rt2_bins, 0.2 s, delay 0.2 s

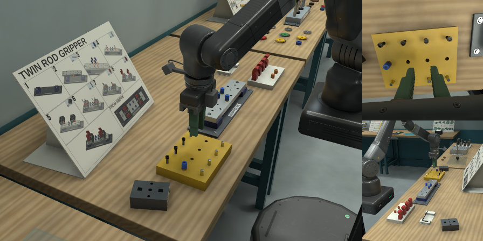R 374 463 104, 0 -1 -100, 1 -100 1, 26. Base. Camera 53 1173 616, 39 -75 -53, -88 -47 1

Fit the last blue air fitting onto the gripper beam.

0 127 145 111 128 128 128 196 128 128 128
